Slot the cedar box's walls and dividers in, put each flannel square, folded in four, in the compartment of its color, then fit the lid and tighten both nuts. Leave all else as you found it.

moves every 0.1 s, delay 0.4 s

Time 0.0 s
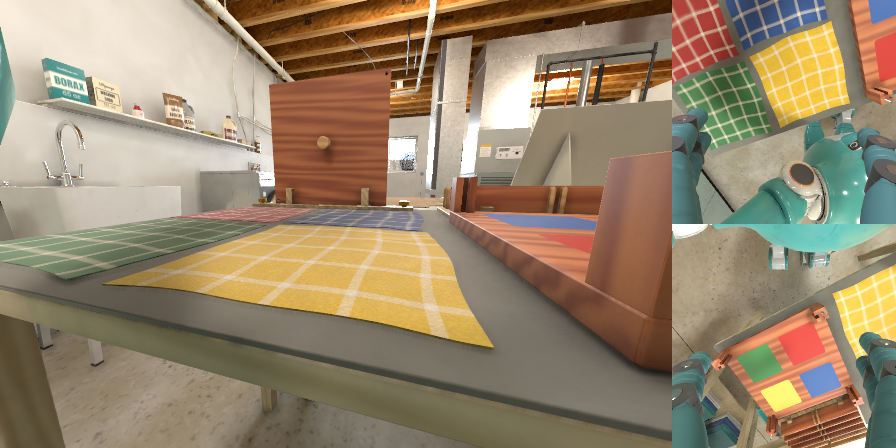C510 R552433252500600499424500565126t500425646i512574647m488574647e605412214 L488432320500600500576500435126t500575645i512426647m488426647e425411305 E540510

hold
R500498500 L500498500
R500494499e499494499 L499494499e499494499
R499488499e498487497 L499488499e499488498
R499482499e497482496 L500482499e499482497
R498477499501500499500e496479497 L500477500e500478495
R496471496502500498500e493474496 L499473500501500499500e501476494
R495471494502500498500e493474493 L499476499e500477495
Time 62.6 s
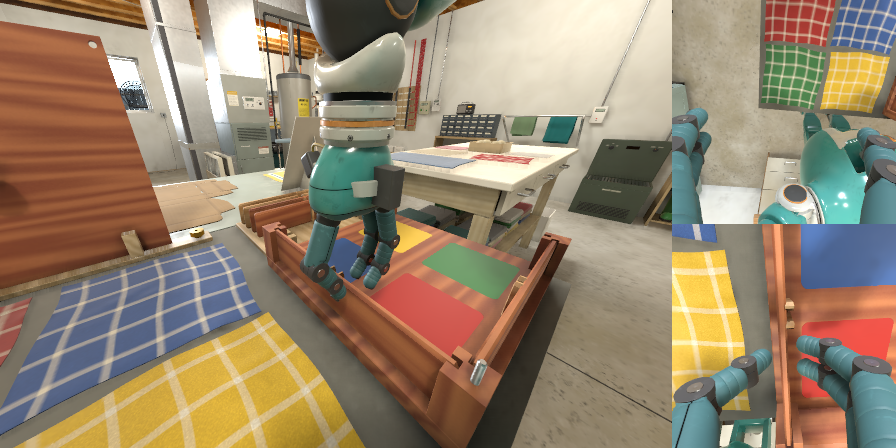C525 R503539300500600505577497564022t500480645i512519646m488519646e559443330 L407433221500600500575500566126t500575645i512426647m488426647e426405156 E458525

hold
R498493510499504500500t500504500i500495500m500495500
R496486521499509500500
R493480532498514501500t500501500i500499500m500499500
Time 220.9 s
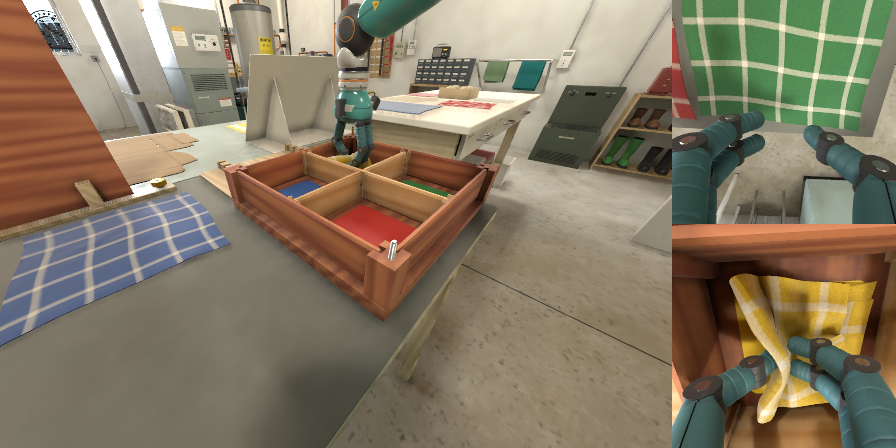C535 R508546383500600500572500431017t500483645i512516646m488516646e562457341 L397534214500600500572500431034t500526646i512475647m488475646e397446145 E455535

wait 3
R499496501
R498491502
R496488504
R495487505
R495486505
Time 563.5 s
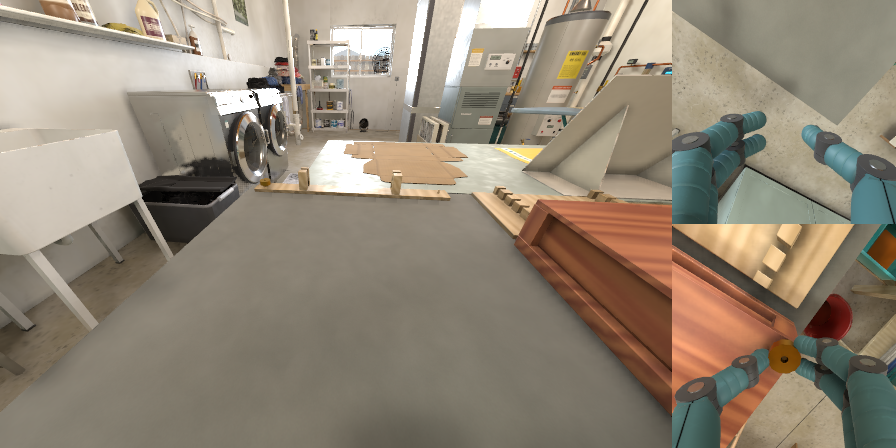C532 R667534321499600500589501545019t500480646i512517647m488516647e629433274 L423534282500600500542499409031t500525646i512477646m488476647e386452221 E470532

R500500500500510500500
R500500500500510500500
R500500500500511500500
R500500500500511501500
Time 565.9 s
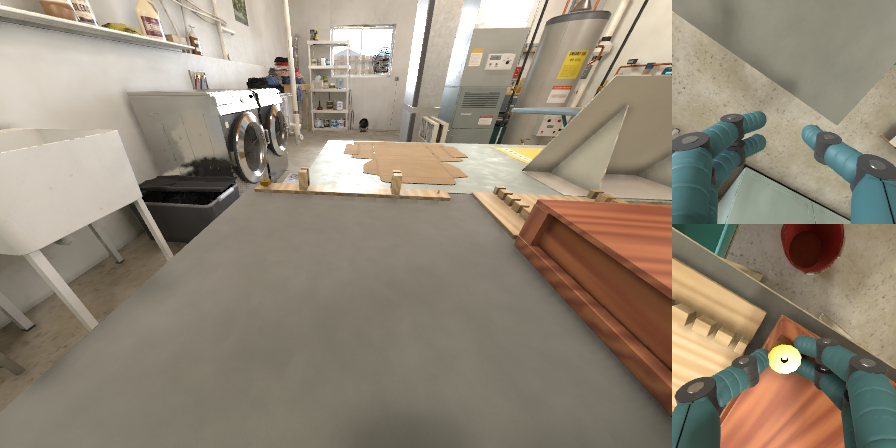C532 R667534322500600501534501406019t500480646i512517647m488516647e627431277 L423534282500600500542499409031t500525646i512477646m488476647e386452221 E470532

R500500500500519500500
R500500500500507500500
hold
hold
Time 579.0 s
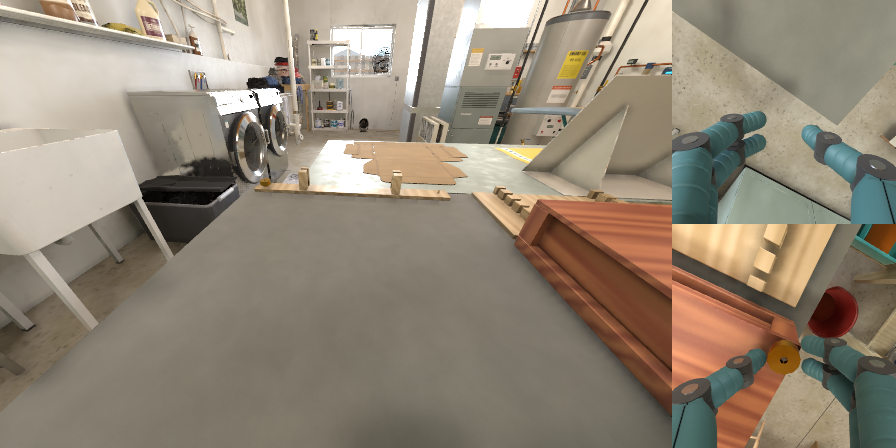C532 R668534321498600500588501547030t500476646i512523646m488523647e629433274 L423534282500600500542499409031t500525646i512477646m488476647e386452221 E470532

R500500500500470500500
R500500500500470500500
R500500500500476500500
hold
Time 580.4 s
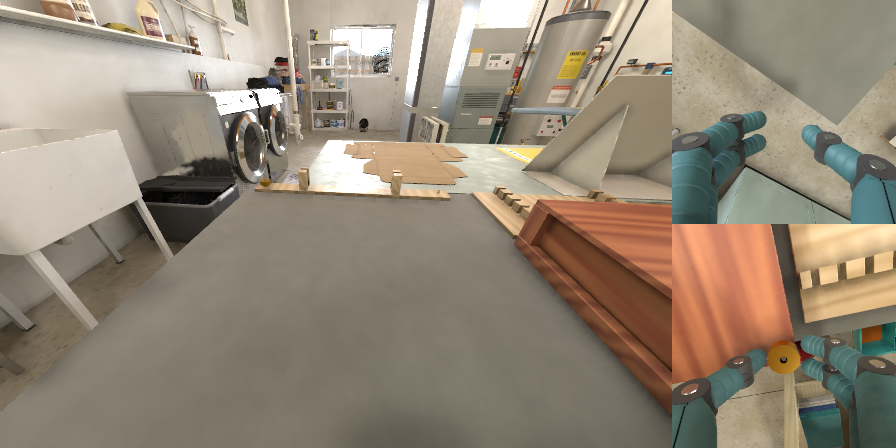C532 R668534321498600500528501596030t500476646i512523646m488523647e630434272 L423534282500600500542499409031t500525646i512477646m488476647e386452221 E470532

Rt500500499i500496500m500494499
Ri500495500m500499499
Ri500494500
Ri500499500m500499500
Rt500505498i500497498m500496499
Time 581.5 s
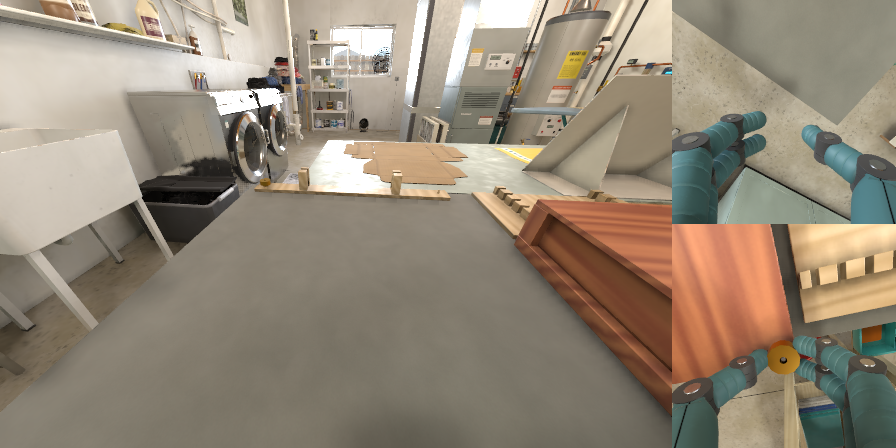C532 R668534321498600500528501596019t500480645i512516646m488516646e630434272 L423534282500600500542499409031t500525646i512477646m488476647e386452221 E470532

Ri500494498
Rt500508497
Rt500509497m500493498
hold
R500500500500503500500
R500500500500516500500
R500500500500531500500i500493498
R500500500500538500500t500510497
R500500500500539500500m500492498
R500500500500539500500m500492497
R500500500500540500500
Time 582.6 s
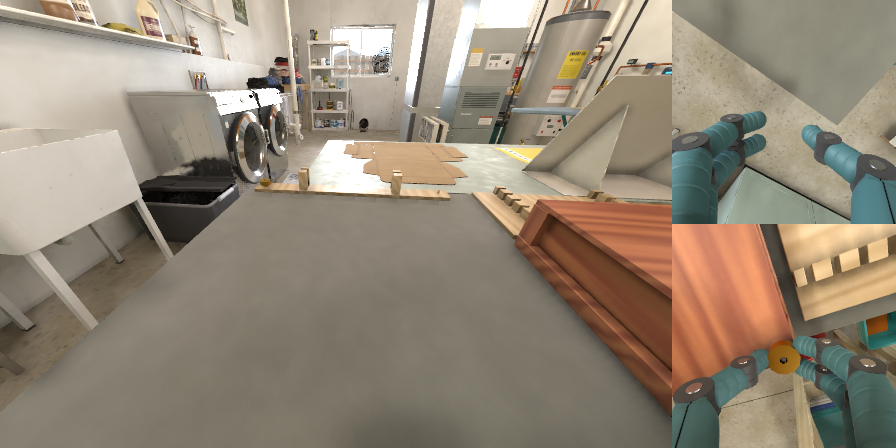C532 R668534321498600500550501587019t500480645i512516646m488516646e630434273 L423534282500600500542499409031t500525646i512477646m488476647e386452221 E470532

R500500500499540500500
R500500500499539500500
R500500500500539500500
R500500500500539500500
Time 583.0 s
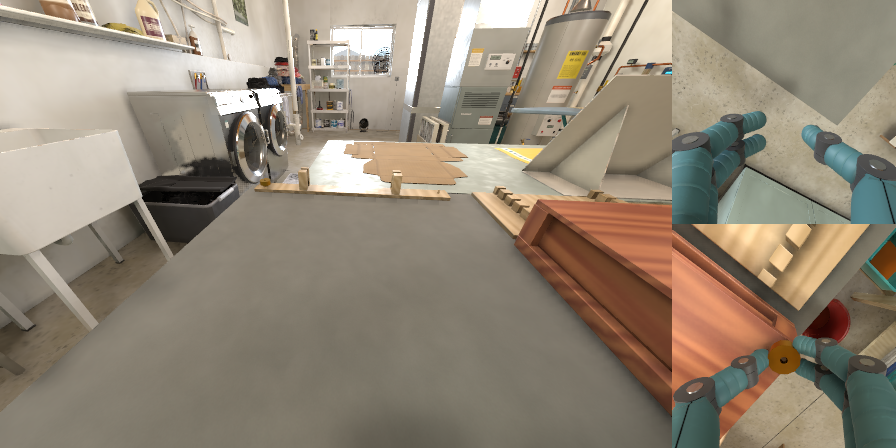C532 R667534321499600501590501543019t500480645i512516646m488516646e629433274 L423534282500600500542499409031t500525646i512477646m488476647e386452221 E470532

R500500500500539500500
R500500500500539500500
R500500500500539500500
R500500500500540500500
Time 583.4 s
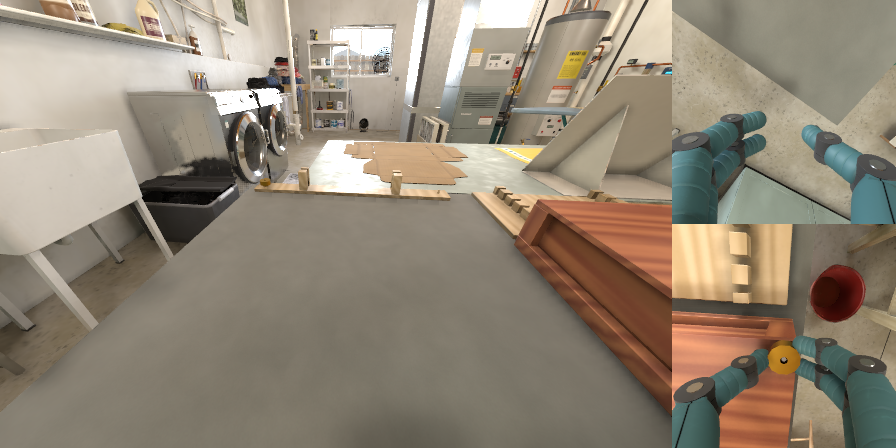C532 R667534321499600501599501485019t500480645i512516646m488516646e628433275 L423534282500600500542499409031t500525646i512477646m488476647e386452221 E470532

R500500500500540500500
R500500500500539500500
R500500500500539501500
R500500500500539501500
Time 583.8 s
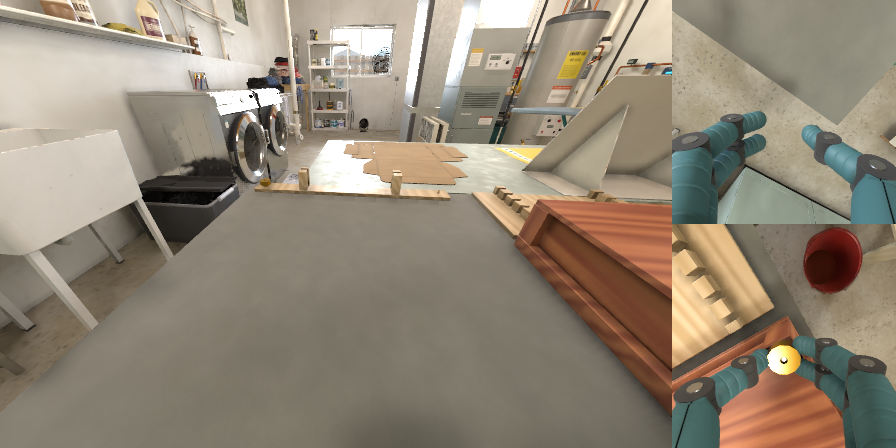C532 R667534322500600501573501432019t500480645i512516646m488516646e627432276 L423534282500600500542499409031t500525646i512477646m488476647e386452221 E470532

R500500500499539500500
R500500500499539500500
R500500500500537500500
R500500500500523500500
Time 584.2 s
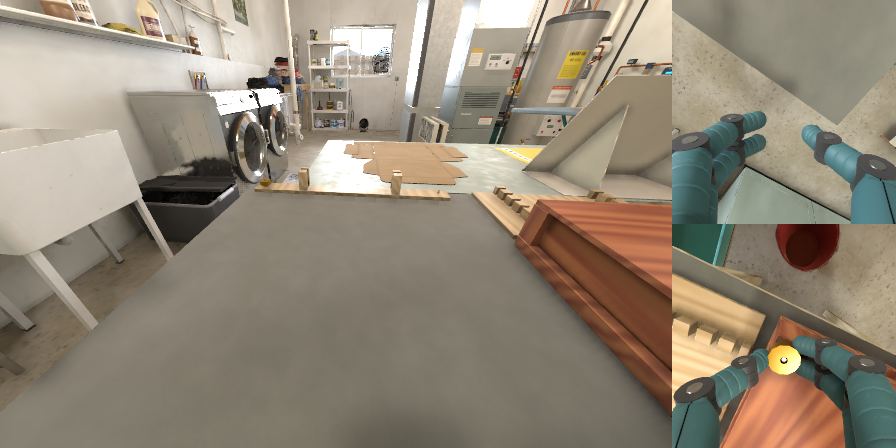C532 R668534322499600501522502402019t500480645i512516646m488516646e627432278 L423534282500600500542499409031t500525646i512477646m488476647e386452221 E470532

R500500500500508500500
hold
hold
Rt500505499i500496499m500496499
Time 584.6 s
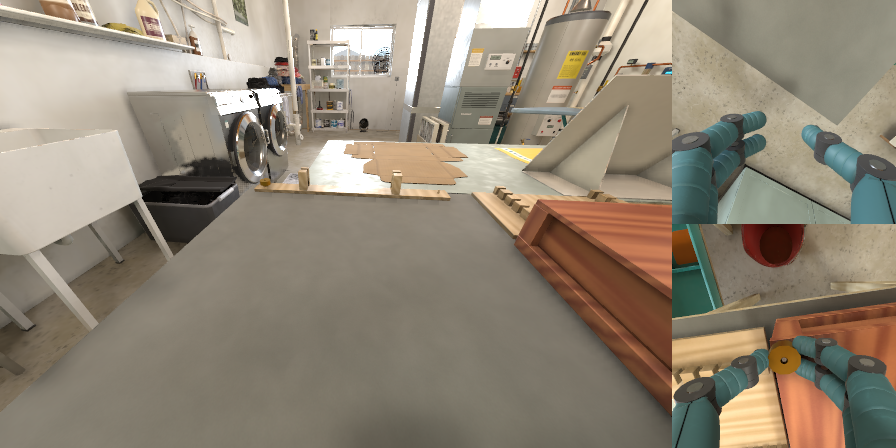C532 R668534322500600501474501404019t500480645i512516646m488516646e626431278 L423534282500600500542499409031t500525646i512477646m488476647e386452221 E470532

Rt500501500i500499500m500500501
Rt500499500i500502500m500502500
Rt500497500i500503500m500503500
Rt500496500i500504500m500504500
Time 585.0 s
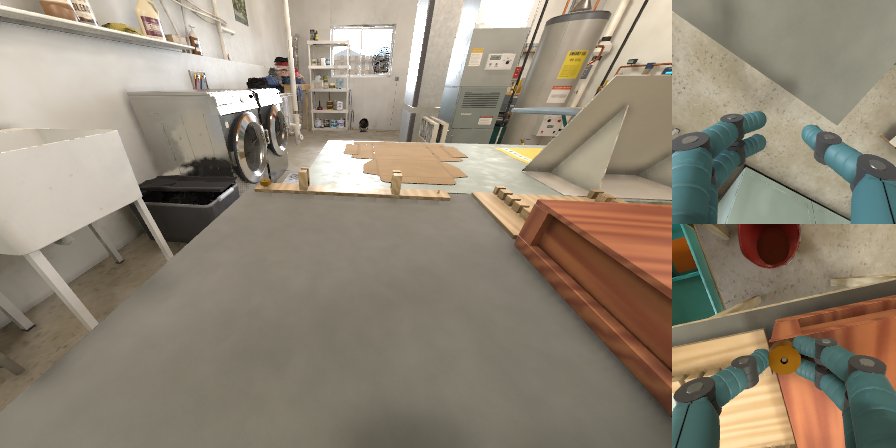C532 R668534322500600501473501404020t500479646i512516647m488517647e626431278 L423534282500600500542499409031t500525646i512477646m488476647e386452221 E470532

Rm500503500
Rt500500499i500502500
Rt500501500i500503500m500502500
hold
hold
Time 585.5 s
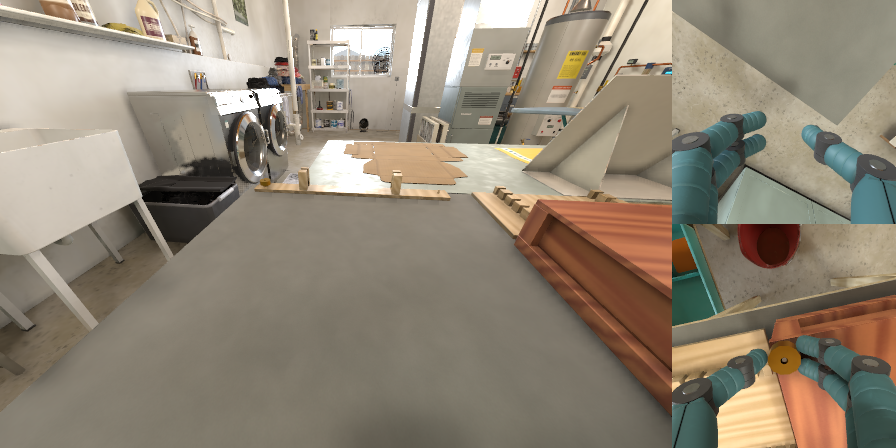C532 R668534322500600501472501404028t500476646i512520647m488521647e626431278 L423534282500600500542499409031t500525646i512477646m488476647e386452221 E470532

Ri500501500
Rt500499500
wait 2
R500500500500493500500m500501500
R500500500500480500500
R500500500500472500500
R500500500500470500500
R500500500500469500500
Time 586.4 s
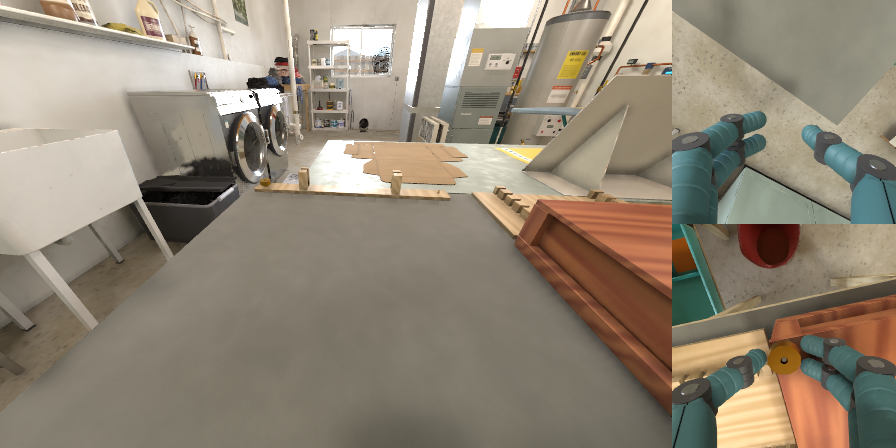C532 R668534322500600501474501404030t500476646i512523647m488522647e626431278 L423534282500600500542499409031t500525646i512477646m488476647e386452221 E470532

R500500500500469500500
R500500500501470500500
R500500500501470500500
R500500499500470500500
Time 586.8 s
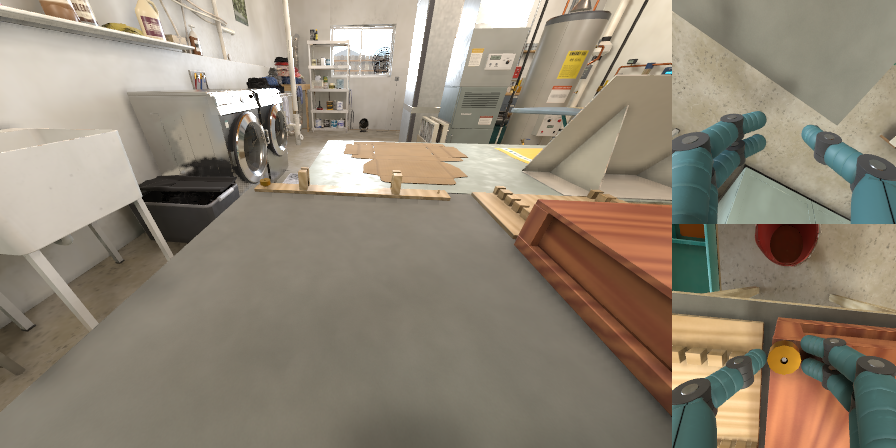C532 R668534322500600501515501401030t500476646i512523647m488523647e627432278 L423534282500600500542499409031t500525646i512477646m488476647e386452221 E470532

R500500500500470500500
R500500500500470500500
R501500500500470500500
R501500500500470500500
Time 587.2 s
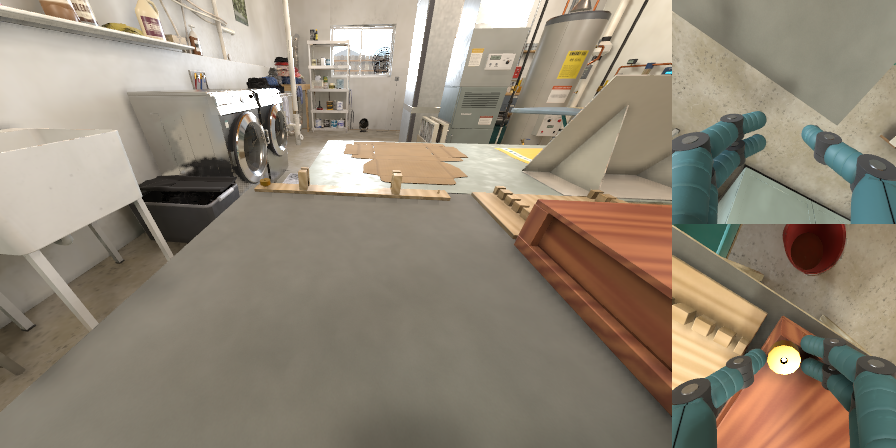C532 R667534321499600501558501418030t500476646i512523647m488523647e627432276 L423534282500600500542499409031t500525646i512477646m488476647e386452221 E470532

R500500500500470500500
R499500501501470500500
R499500500501469500500
R500500499500469500500
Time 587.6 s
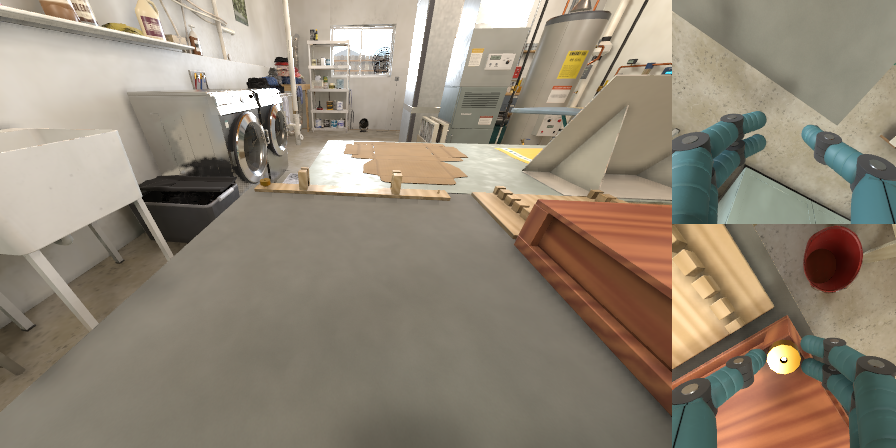C532 R668534321499600501588501453030t500476646i512523647m488523647e628433276 L423534282500600500542499409031t500525646i512477646m488476647e386452221 E470532

R500500500500470500500
R500500500500470500500
R500500500500470500500
R500500500500470500500
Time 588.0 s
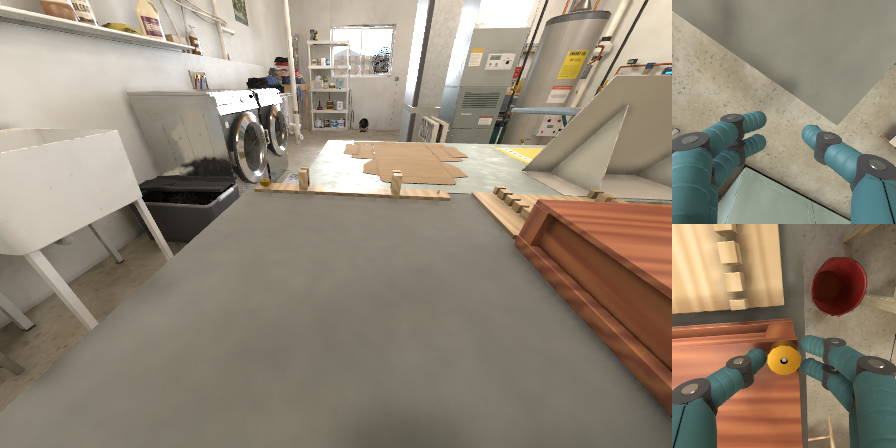C532 R667534321498600501600502498030t500476646i512523647m488523647e629433275 L423534282500600500542499409031t500525646i512477646m488476647e386452221 E470532

R500500500500470500500
R500500501501470500500
R501500500501470500500
R500500500500470500500
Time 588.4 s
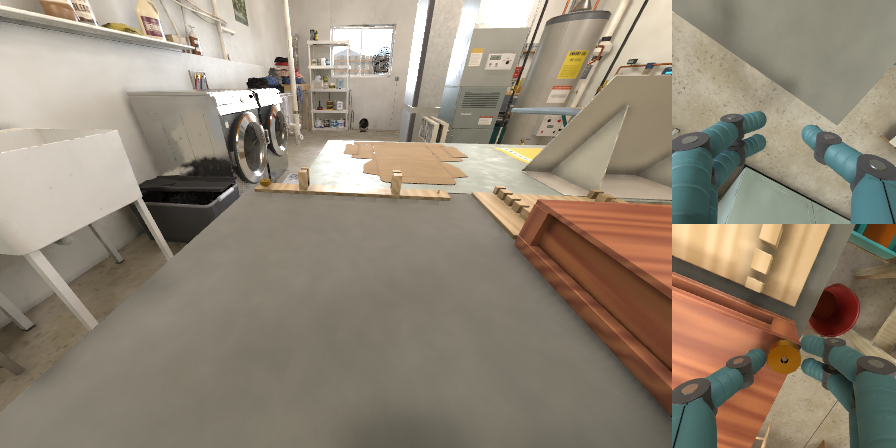C532 R667534321498600500590501543030t500476646i512523647m488523647e629434274 L423534282500600500542499409031t500525646i512477646m488476647e386452221 E470532

R500500501500469500500
R500500500500469500500
R500500500500477500500
R500500500500489500500
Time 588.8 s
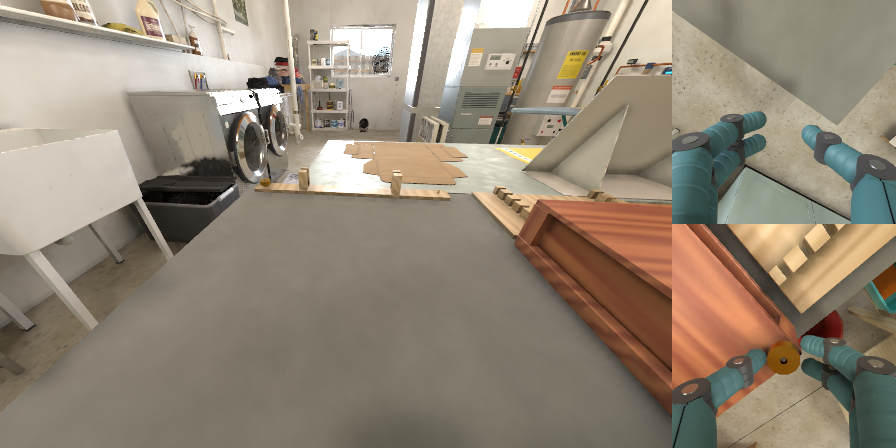C532 R668534321498600500562501578030t500476646i512523647m488523647e630434273 L423534282500600500542499409031t500525646i512477646m488476647e386452221 E470532

hold
hold
hold
R500500499
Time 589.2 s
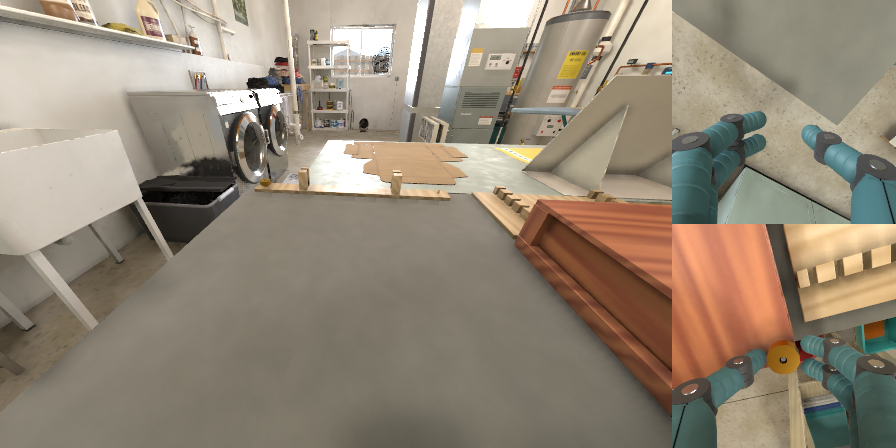C532 R668534321498600500528501596030t500476646i512523647m488523647e630434272 L423534282500600500542499409031t500525646i512477646m488476647e386452221 E470532

hold
hold
hold
Rt500505500i500495500m500494500
hold
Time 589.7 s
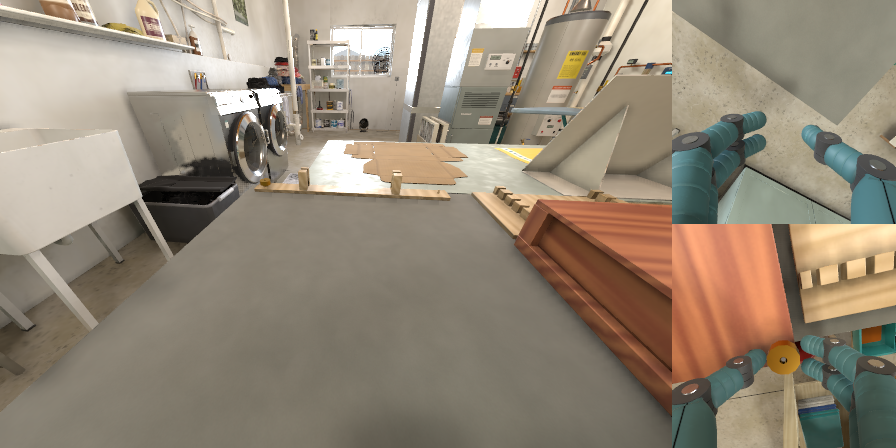C532 R668534321498600500527501596030t500476646i512523647m488523647e631434272 L423534282500600500542499409031t500525646i512477646m488476647e386452221 E470532

Rt500506500i500495500m500494500
Rt500501500i500495500m500494500
Ri500499500m500494500
Rt500504499i500497499m500497499
Rt500509497i500495498m500495497
Rt500511497i500493498m500494497
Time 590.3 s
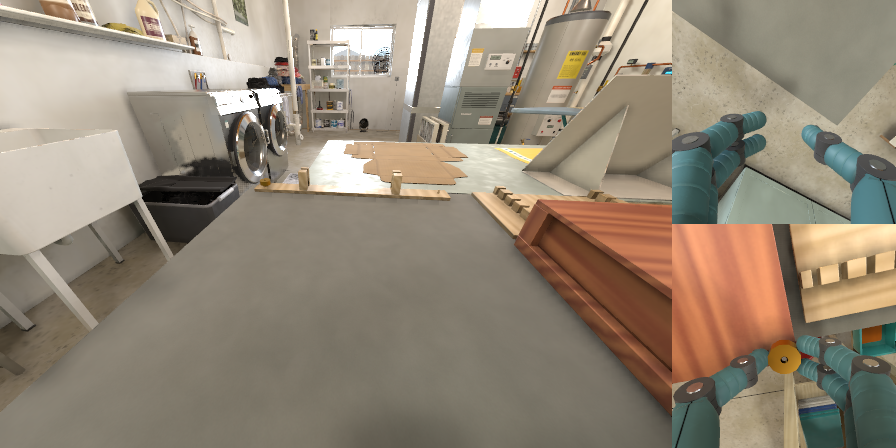C532 R668534321498600500527501596022t500479646i512519647m488517647e631434272 L423534282500600500542499409031t500525646i512477646m488476647e386452221 E470532

Ri500494498
hold
Rt500509497i500493498
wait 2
Rt500510497m500493498
Rt500510496
hold
Rt500511496i500492497m500493497
R500500500500509500500
R500500500500525500500m500492497
R499500501500536500500t500512496
R499500501500539500500i500491497
R498500502500539500500
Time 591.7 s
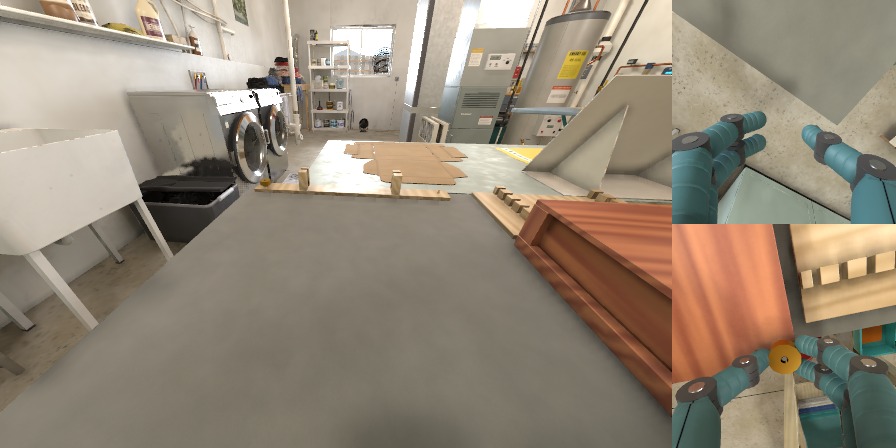C532 R668534321498600500529501596019t500481646i512517647m488516647e630434272 L423534282500600500542499409031t500525646i512477646m488476647e386452221 E470532

R499500501500540500500m500494498
R500500500500534500500
R501500499500523500500i500494498m500491497
R501500498500516500500
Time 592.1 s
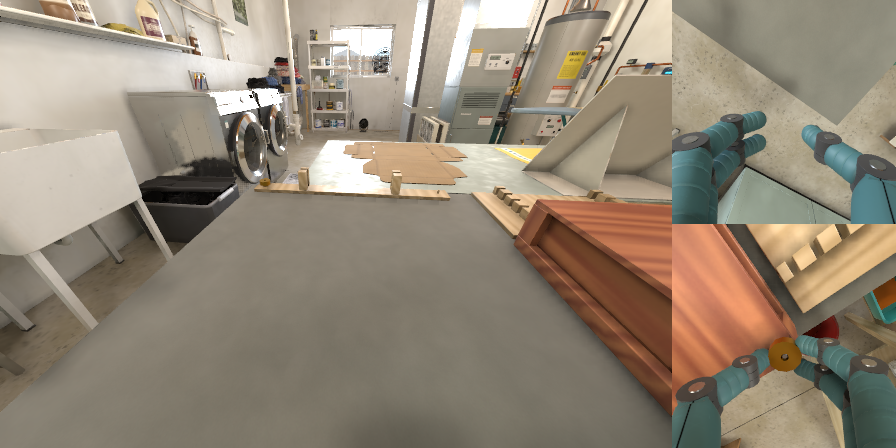C532 R668534321498600500573501569019t500480646i512518647m488515646e629433274 L423534282500600500542500409031t500525646i512477646m488476647e385452221 E470532

R500500499500514500500
R500500499499514500500
R500500498499514500500
R500500499500514500500
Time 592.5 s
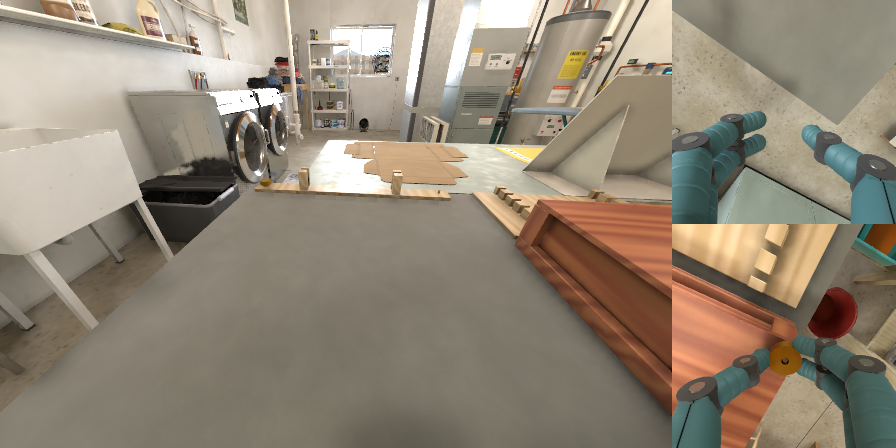C532 R667534321499600501595501532018t500481646i512515646m488517647e629433274 L423534282500600500542499409031t500525646i512477646m488476647e386452221 E470532

R500500498500514500500i500496499m500487496
R500500498499513500500
R499500498499519501500
R500500498499530501500
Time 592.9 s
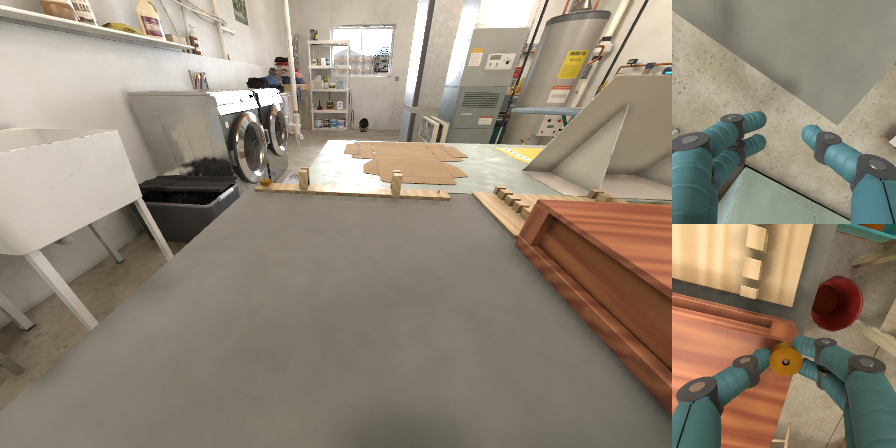C532 R667534322499600501599501512019t500481646i512515646m488519647e629433275 L423534282500600499542499409031t500525646i512477646m488476647e386452221 E470532

R500500498499537500500
R499500498499540500500
R499500500500540500500
R500501500500540501500i500498499m500483494
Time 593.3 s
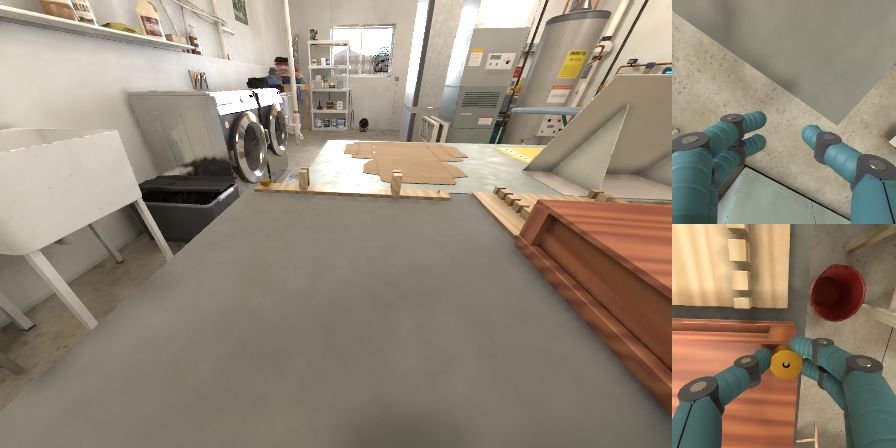C532 R667534323499600502599501485016t500483645i512512646m488520647e628433276 L423534282500600499542499409031t500525646i512477646m488476647e386452221 E470532

R499501500500535501500m500485495
R498501500500524501500
R498501500500516501500i500502500m500486495
R499501501499514501500
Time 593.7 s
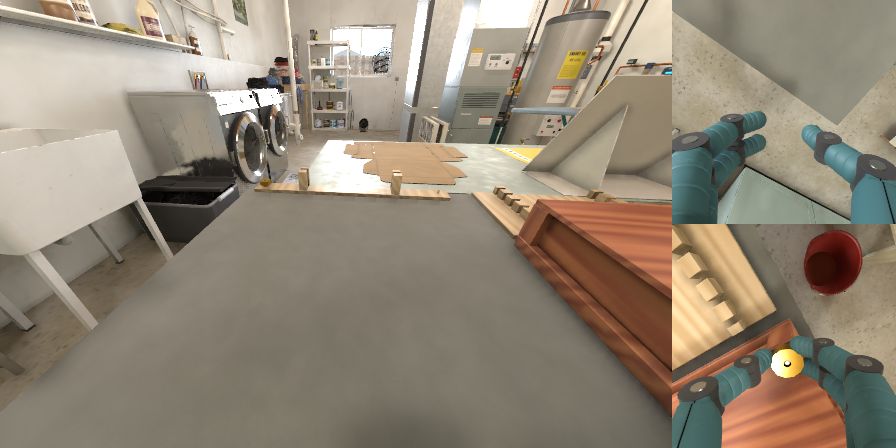C532 R668534323500600501574501433016t500483645i512512646m488520648e627433277 L423534282500600500542499409031t500525646i512477646m488476647e386452221 E470532

R499501501499513501500
R498501500500513500500
R498500500501513500500t500507497i500497499m500483495
R499500501500513501500
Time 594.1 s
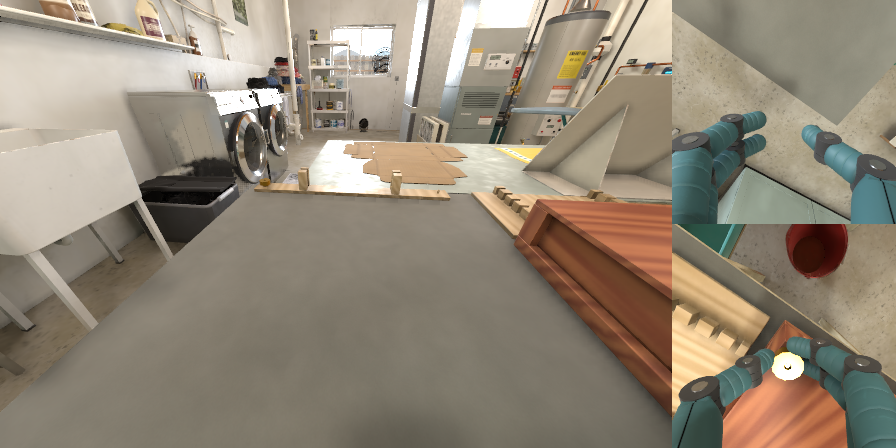C532 R669534323500600501547501412016t500484645i512511645m488522648e627433278 L423534282500600500542500409031t500525646i512477646m488476647e385452221 E470532

R498500501500514501500t500506498m500482494
R498500502500520501500
R498500502500530501500m500484495
R497500502501537501500
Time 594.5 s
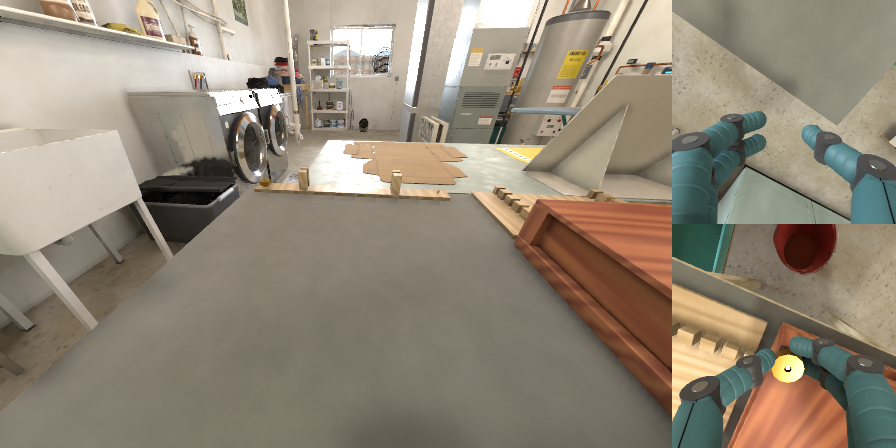C532 R670534323501600501529501404015t500485645i512511645m488522648e627433278 L423534282500600500542500409031t500525646i512477646m488476647e385452221 E470532

R495500503501530501500
R494500504501515501500t500502499
Rm500484494
Rm500481493
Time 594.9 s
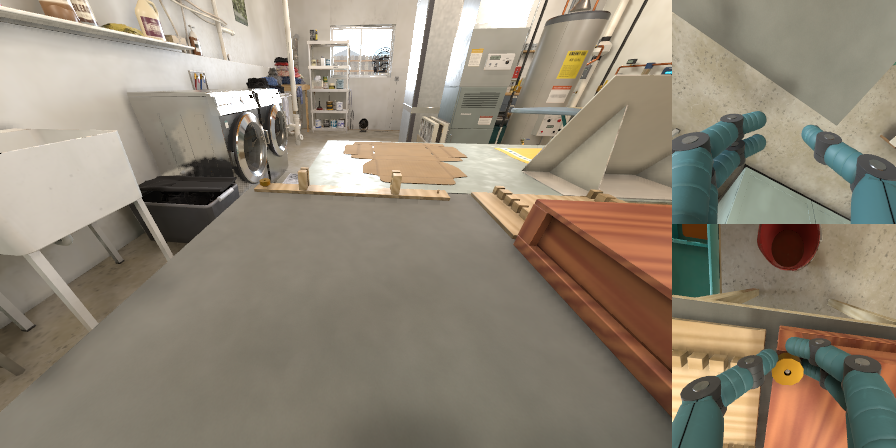C532 R671534322501600500493500400012t500487644i512510644m488522648e627433279 L423534282500600500542500409031t500525646i512477646m488476647e385452221 E470532

hold
Rt500501500m500491497
Rt500501500m500501500
Rt500499500i500502500m500502500
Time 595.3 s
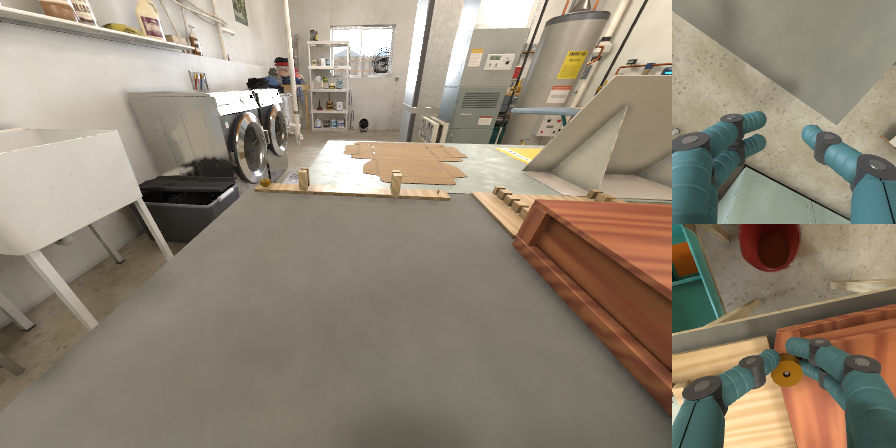C532 R671534322501600500473500404010t500488644i512510644m488521648e626433279 L423534282500600500542500409031t500525646i512477646m488476647e386452221 E470532

Rt500497500i500503500m500502500
Rt500495500i500505500m500501499
Rt500492500i500508501m500502499
Rt500492501i500509502m500501499
Ri500507502m500499499
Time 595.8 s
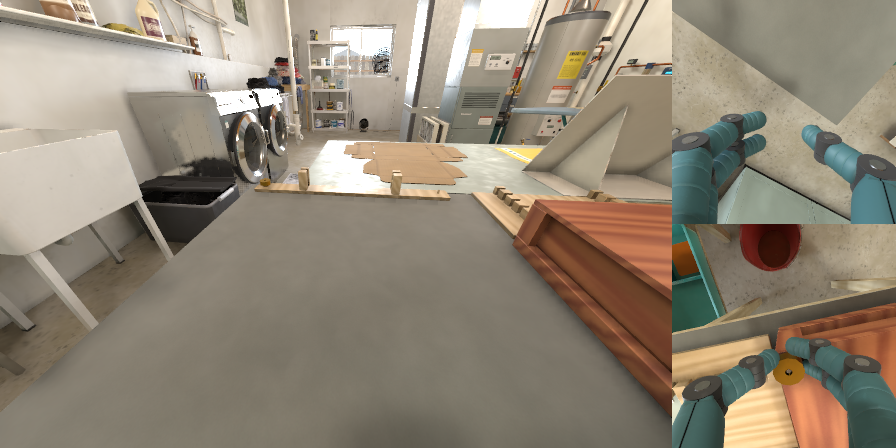C532 R670534323501600501472501404014t500487644i512510644m488525648e626433279 L423534282500600500542500409031t500525646i512477646m488476647e385452221 E470532

Ri500505501
Ri500503501
Rm500498500
hold
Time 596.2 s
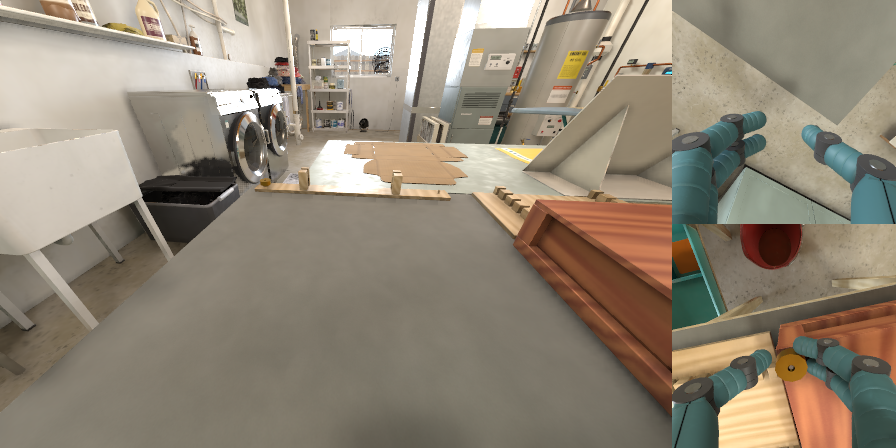C532 R670534323500600501473501404028t500478645i512519645m488527647e627433279 L423534282500600500542499409031t500525646i512477646m488476647e386452221 E470532

hold
R498499499t500493500i500506500m500505499
R496498499499500500500m500506499
R495498498i500505500m500504500
R495498498499500499500m500500501
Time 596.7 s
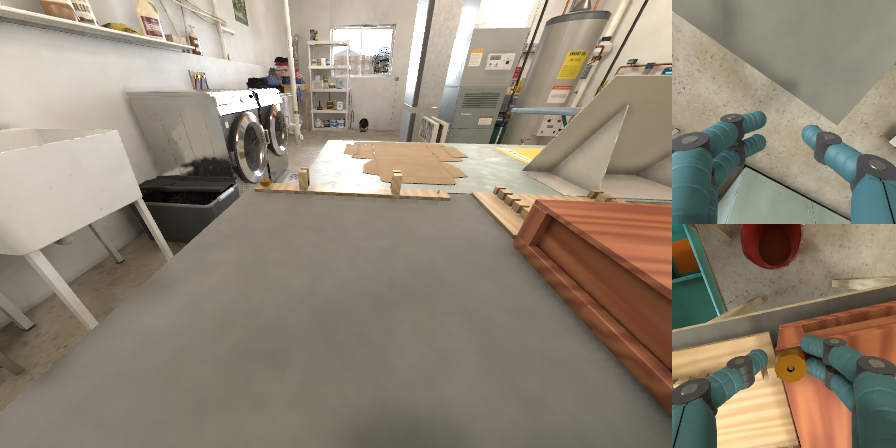C532 R670534323500600501473501404030t500477645i512523647m488526647e627433279 L423534282500600500542499409031t500525646i512477646m488476647e386452221 E470532

Rm500499500
hold
Rm500499500
hold
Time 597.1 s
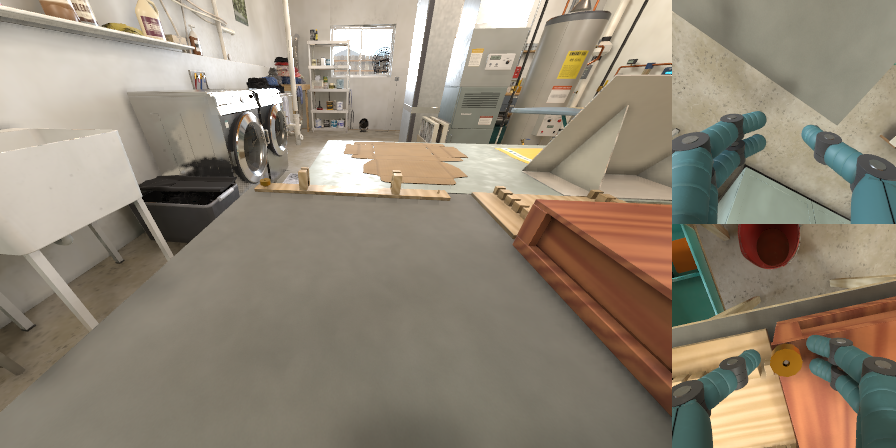C532 R668533322501600500473500404042t500470645i512528647m488531647e626431278 L423534282500600500542499409031t500525646i512477646m488476647e386452221 E470532

hold
R500500500500487500500e504502495
R500500500500471500500e506503493
R500500501500458500500
R501500500500450500500
R500500500500447500500
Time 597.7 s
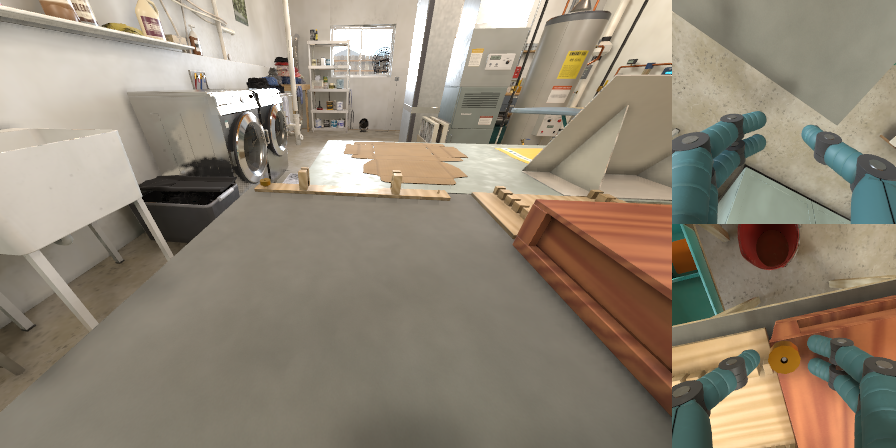C532 R668533322501600499475500403042t500470645i512529647m488529647e626431278 L423534282500600500542499409031t500525646i512477646m488476647e386453221 E470532

R500500500500445500500
R500501500500444500500
R500500500500445500500
R500500500500445500500
